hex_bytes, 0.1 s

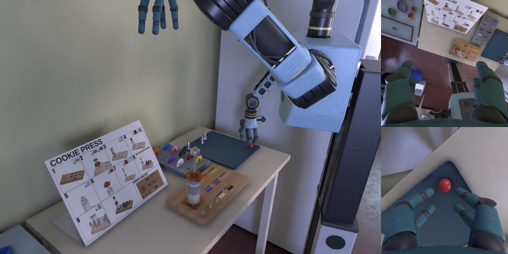R 321 695 1386, 1 100 0, 30 0 -95, 37, tips 19 -27 131, 19 26 131, -19 27 131, -19 -27 131. L -77 75 795, 0 100 0, 32 0 95, 112, tips 19 66 131, 19 -66 131, -19 -66 131, -19 66 131. Base. Camera 745, 1 41 91, 100 -2 0

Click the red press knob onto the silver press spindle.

80280284D800800800AA2800800800800800800800800800800800800804803801800800800000800800800800800800800800800800800800800800800
